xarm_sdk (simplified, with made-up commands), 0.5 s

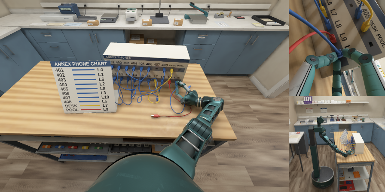R 631 -218 59, 83 54 11, 35 -68 65, 11, tips 0 -6 151, 18 10 155, -14 8 153. Base. Head 0 50. Camera 102 2 574, 65 0 -76, 0 -100 0
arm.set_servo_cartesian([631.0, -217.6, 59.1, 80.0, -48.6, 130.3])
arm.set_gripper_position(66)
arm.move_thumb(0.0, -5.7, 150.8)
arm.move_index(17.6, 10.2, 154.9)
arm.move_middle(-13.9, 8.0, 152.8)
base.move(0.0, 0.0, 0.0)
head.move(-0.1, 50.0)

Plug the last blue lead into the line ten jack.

arm.set_servo_cartesian([633.6, -215.9, 57.2, 78.8, -48.7, 130.8])
arm.set_gripper_position(0)
arm.move_thumb(0.0, 3.3, 146.0)
arm.move_index(2.1, 1.9, 147.6)
arm.move_middle(-14.2, 7.6, 152.9)
